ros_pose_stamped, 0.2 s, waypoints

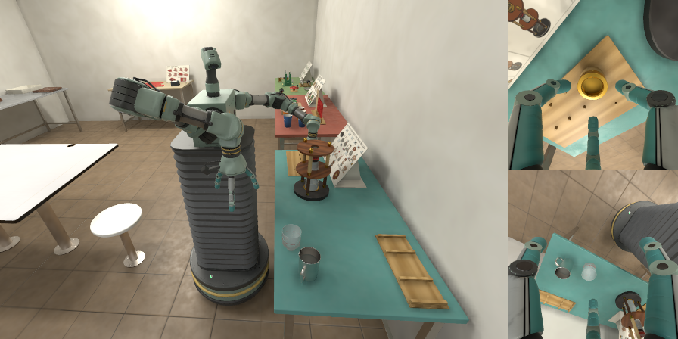R 172 -471 376, 0 0 -100, 0 100 0, 142, tips 0 -82 147, 71 41 147, -71 41 147. L 554 317 100, -1 0 -100, -20 -98 0, 75, tips 0 46 147, 40 -23 147, -40 -23 146. Base. Camera 303 -1150 867, -8 86 -50, 100 7 -4
right_pose: {position: {x: 0.1725, y: -0.4708, z: 0.3757}, orientation: {x: 0.000, y: -1.000, z: 0.001, w: 0.001}}
right_gripper: {position: 0.1421}
right_thumb: {thumb_x: 0.0000, thumb_y: -0.0818, thumb_z: 0.1467}
right_index: {index_x: 0.0707, index_y: 0.0408, index_z: 0.1467}
right_middle: {middle_x: -0.0707, middle_y: 0.0408, middle_z: 0.1467}
left_pose: {position: {x: 0.5541, y: 0.3170, z: 0.1001}, orientation: {x: -0.995, y: 0.102, z: 0.003, w: 0.000}}
left_gripper: {position: 0.0755}
left_thumb: {thumb_x: 0.0000, thumb_y: 0.0457, thumb_z: 0.1466}
left_index: {index_x: 0.0396, index_y: -0.0228, index_z: 0.1466}
left_middle: {middle_x: -0.0396, middle_y: -0.0230, middle_z: 0.1465}
base: {forward: 0.0000, left: 0.0000, turn_left: 0.000}

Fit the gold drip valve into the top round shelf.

right_pose: {position: {x: 0.1724, y: -0.4716, z: 0.3754}, orientation: {x: 0.000, y: -1.000, z: -0.002, w: 0.001}}
left_pose: {position: {x: 0.5553, y: 0.3190, z: 0.0767}, orientation: {x: -0.995, y: 0.102, z: 0.002, w: -0.001}}
left_gripper: {position: 0.0758}
left_thumb: {thumb_x: 0.0000, thumb_y: 0.0459, thumb_z: 0.1466}
left_index: {index_x: 0.0401, index_y: -0.0226, index_z: 0.1464}
left_middle: {middle_x: -0.0403, middle_y: -0.0227, middle_z: 0.1465}
base: {forward: -0.0002, left: 0.0005, turn_left: 0.001}
